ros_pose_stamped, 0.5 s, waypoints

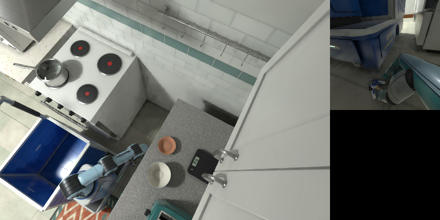R 375 310 30, 5 -61 -79, -100 -8 0, 22, tips 18 28 148, 18 83 150, 8 51 88, -12 48 79, -25 46 71. Camera 725 363 2174, -15 27 -95, 87 49 0
pose: {position: {x: 0.3752, y: 0.3104, z: 0.0303}, orientation: {x: 0.695, y: -0.642, z: 0.239, w: 0.221}}
gripper: {position: 0.0218}
thumb: {thumb_x: 0.0180, thumb_y: 0.0277, thumb_z: 0.1482}
index: {index_x: 0.0182, index_y: 0.0833, index_z: 0.1496}
middle: {middle_x: 0.0079, middle_y: 0.0514, middle_z: 0.0883}
ring: {ring_x: -0.0116, ring_y: 0.0482, ring_z: 0.0786}
little: {little_x: -0.0250, little_y: 0.0461, little_z: 0.0710}

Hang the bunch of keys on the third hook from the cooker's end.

pose: {position: {x: 0.3751, y: 0.2996, z: 0.0167}, orientation: {x: 0.708, y: -0.626, z: 0.244, w: 0.215}}
gripper: {position: 0.0193}
thumb: {thumb_x: 0.0180, thumb_y: 0.0297, thumb_z: 0.1482}
index: {index_x: 0.0182, index_y: 0.0813, index_z: 0.1496}
middle: {middle_x: 0.0078, middle_y: 0.0513, middle_z: 0.0883}
ring: {ring_x: -0.0116, ring_y: 0.0485, ring_z: 0.0787}
little: {little_x: -0.0247, little_y: 0.0461, little_z: 0.0710}
